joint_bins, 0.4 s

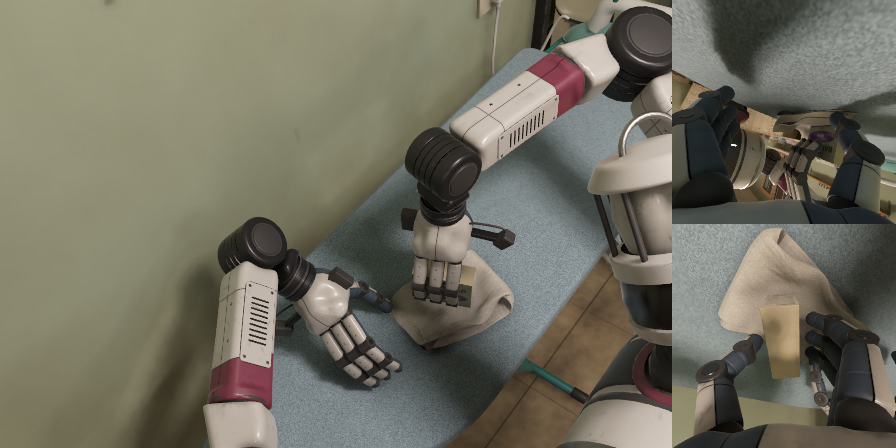R joints 143 29 81 109 -67 -87 -35, 549 -79 933, 0 0 -100, -38 92 0, 50, tips 0 -35 145, 23 33 147, 0 33 147, -23 33 147. L joints 114 22 100 73 -49 -105 -168, 568 48 910, -64 -30 -70, 59 -78 -20, 110, tips 0 65 145, 23 -63 147, 0 -63 147, -23 -63 147. Torso joints 69. Camera 191 434 1796, 49 -43 -76, -75 -65 -11

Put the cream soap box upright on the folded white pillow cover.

136 127 138 116 141 118 113 120 128 124 128 128 131 128 128 131 128 128 131 128 128 128 128 128 128 128 128 221 128 128 128 128 128 128 128 128 128 128 128 128 128
